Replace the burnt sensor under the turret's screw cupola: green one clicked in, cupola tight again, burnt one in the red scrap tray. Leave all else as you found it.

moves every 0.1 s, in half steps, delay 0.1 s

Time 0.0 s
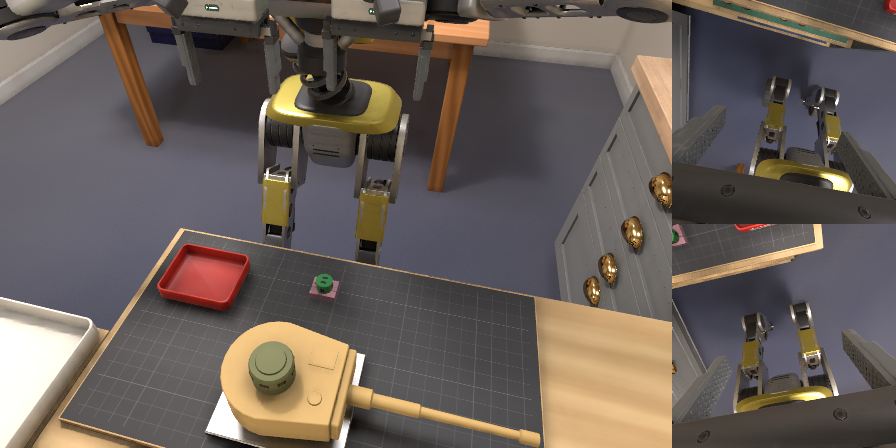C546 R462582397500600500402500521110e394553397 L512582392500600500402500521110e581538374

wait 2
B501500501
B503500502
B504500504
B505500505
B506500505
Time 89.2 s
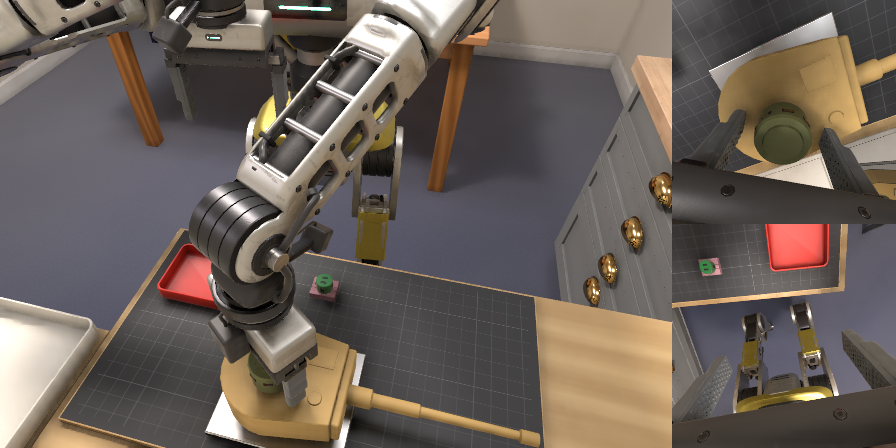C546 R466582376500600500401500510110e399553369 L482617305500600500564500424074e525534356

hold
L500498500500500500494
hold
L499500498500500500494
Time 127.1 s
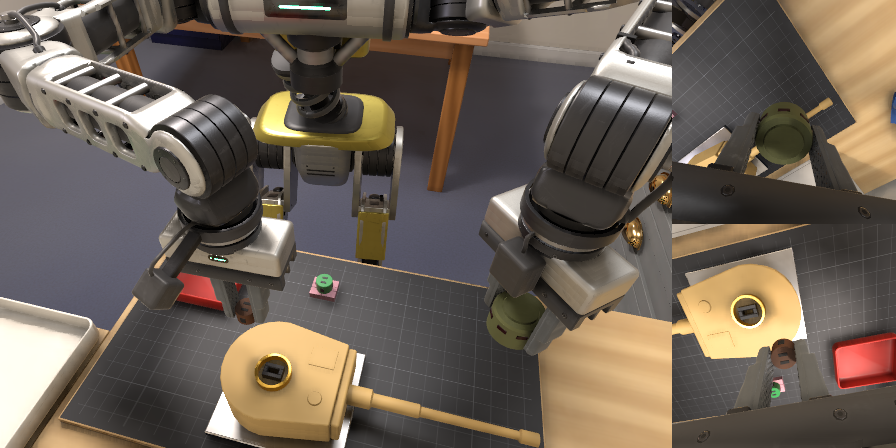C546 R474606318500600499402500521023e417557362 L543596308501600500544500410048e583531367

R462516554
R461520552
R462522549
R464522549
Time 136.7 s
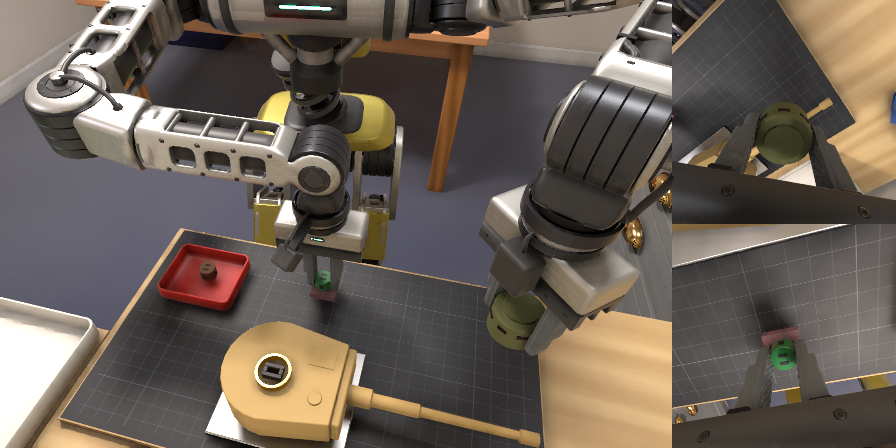C546 R495631346500600500402500521023e424571361 L543596308501600500544500410048e583532367

R500486500
R500484500
R500484500
R500490500
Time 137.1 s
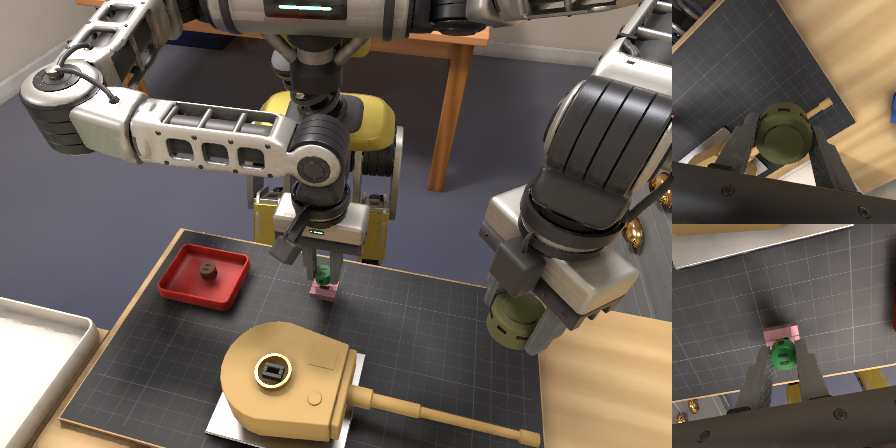C546 R495628346500600500402500521023e424570361 L543596308501600500544500410048e583532367

hold
hold
R500496500
R499490498
R500482494
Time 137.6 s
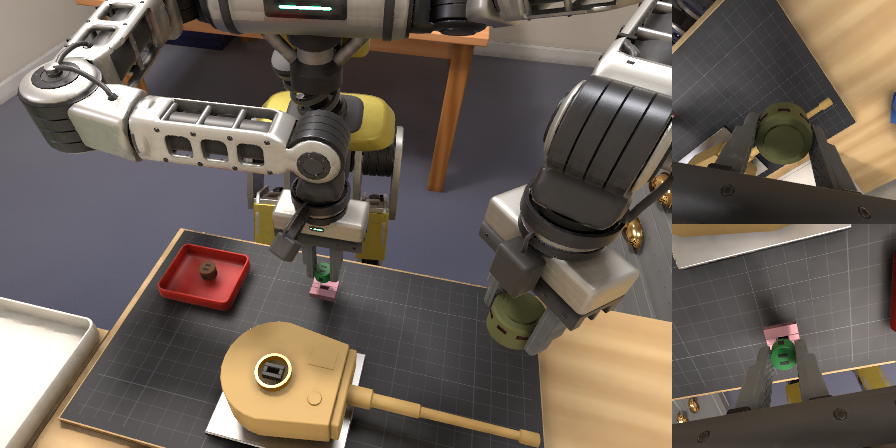C546 R495627346500600500402500521023e424569361 L543596308501600500544500410048e583532367

R499474490
R495466485
R491462480
R491462474
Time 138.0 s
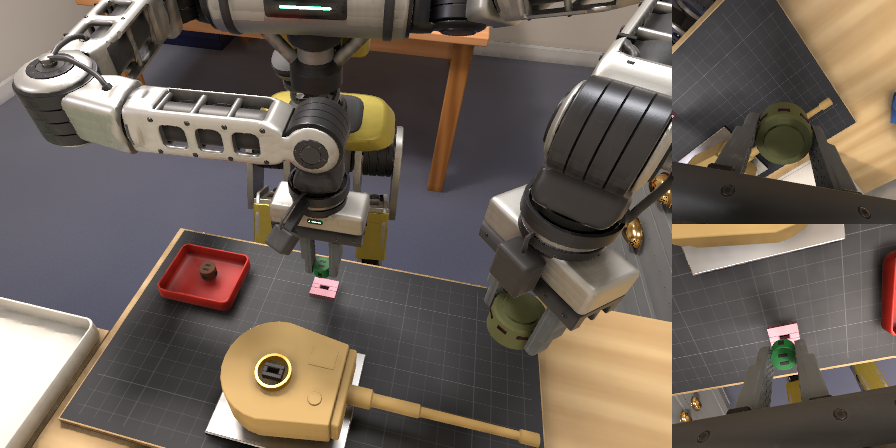C546 R494621344500600500402500521023e424566361 L543596308501600500544500410048e583532367

R491464469
R489466464
R487468458
R483472453
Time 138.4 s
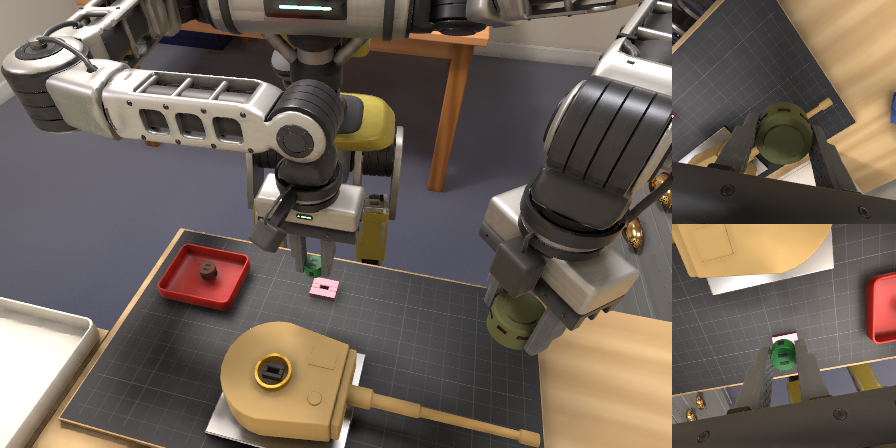C546 R492613337500600500402500521023e423562360 L543596308501600500544500410048e583532367

R482476449
R484484448
R484492450
R483498447
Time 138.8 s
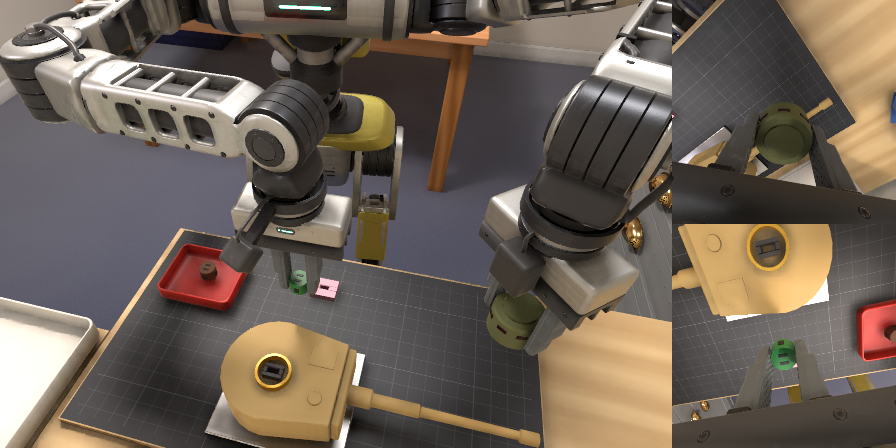C546 R488608328500600500402500521023e425559360 L543596308501600500544500410048e583532367

R482500445
R482500445
R483500447
R485506452
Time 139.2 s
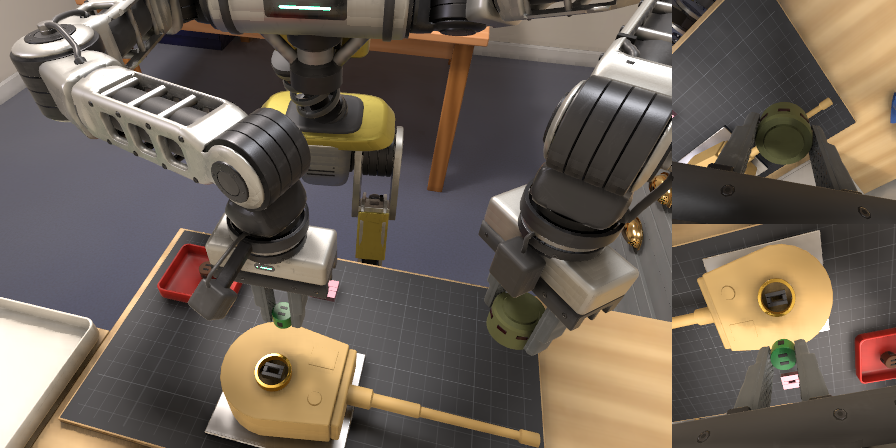C546 R484608315500600501402500521023e428558360 L543596308501600500544500410048e583532367

R490512461
R495518474
R497520486
R499516496
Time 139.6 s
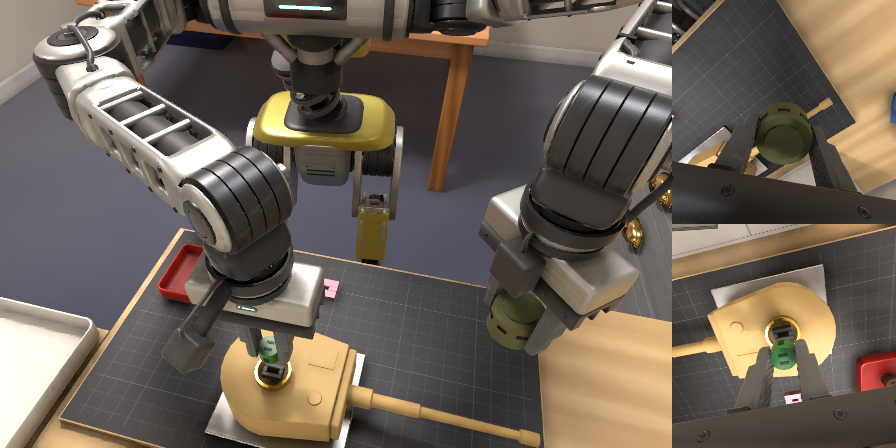C546 R482610306500600500402500521023e434559360 L543596308501600500544500410048e583532367

R500510500
R500506500
hold
hold
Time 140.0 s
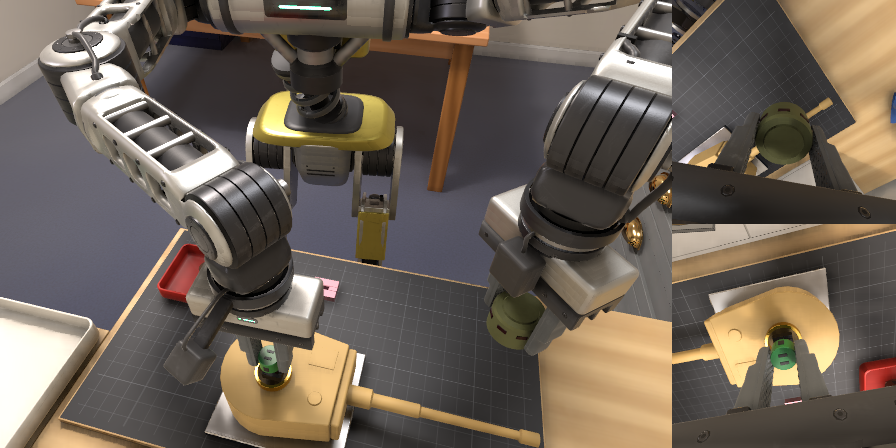C546 R482613306500600500402500521023e434560360 L543596308501600500544500410048e583532367

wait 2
R501500502
R501502504
hold
R503502501
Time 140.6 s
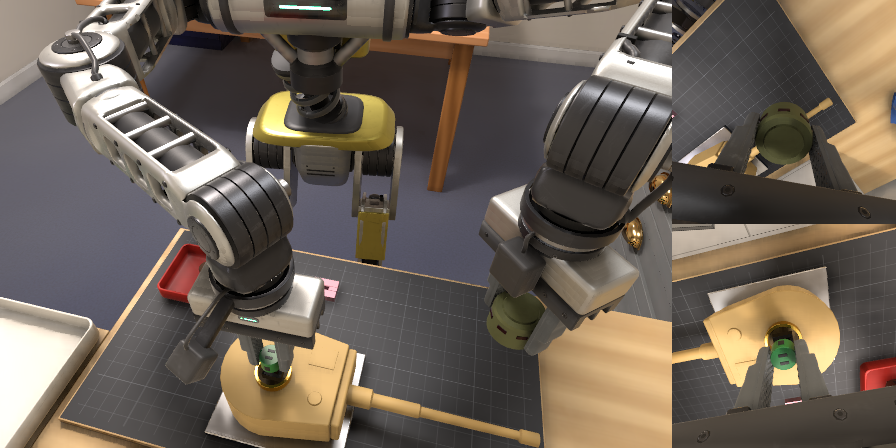C546 R482613306500600500402500521023e434560360 L543596308501600500544500410048e583532367

R503502501
R503504501
R500504500
R498504501
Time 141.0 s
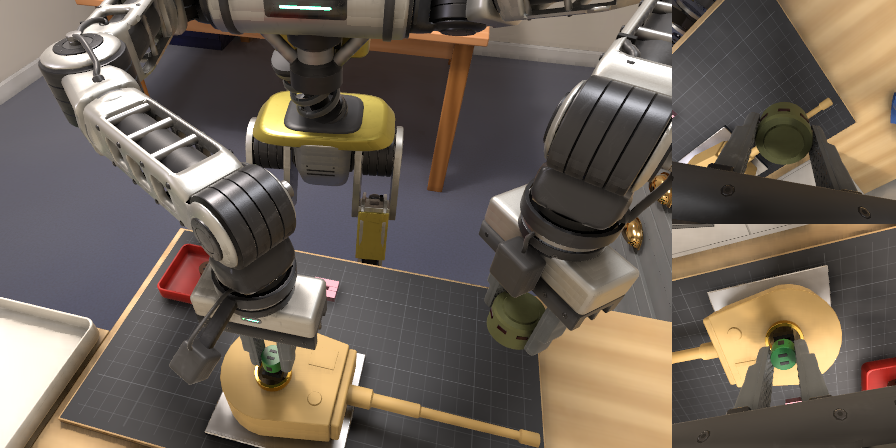C546 R483614306500600500402500521023e434561360 L543596308501600500544500410048e583532367

R498504501
R498504501
R500504500
R500504500
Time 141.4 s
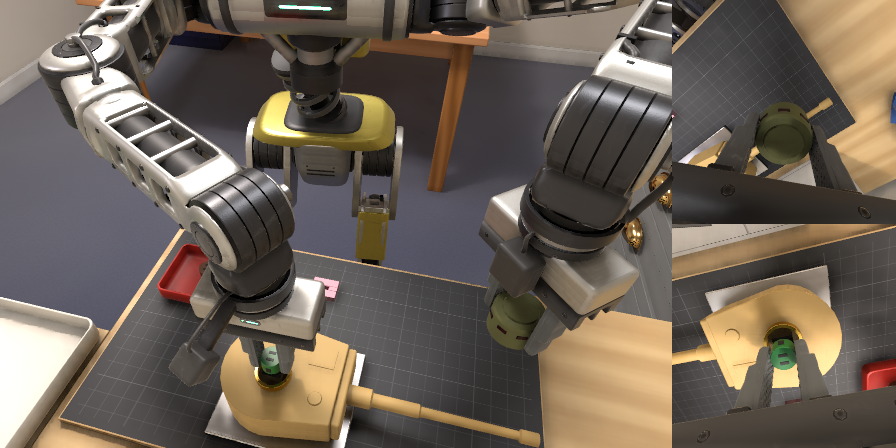C546 R482614306500600500402500521023e433561360 L543596308501600500544500410048e583532367

R500504500
R499504498
R499506498
R502508499
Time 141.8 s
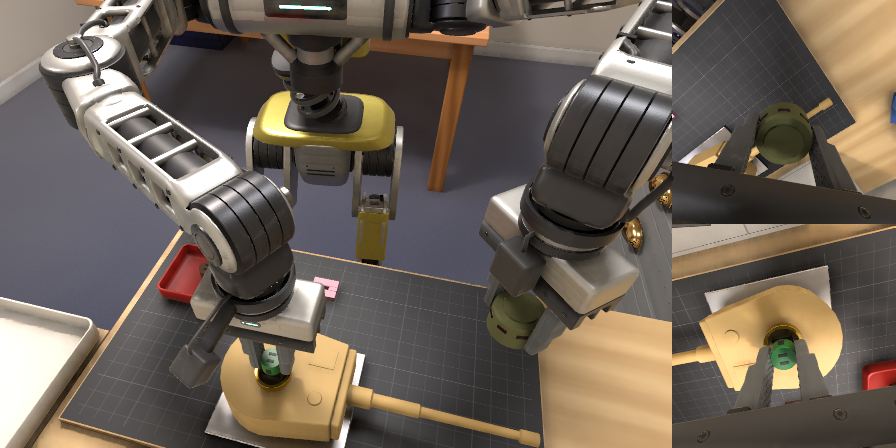C546 R482615306500600500402500521023e434562360 L543596308501600500544500410048e583532367

R500500500
hold
hold
R500500500
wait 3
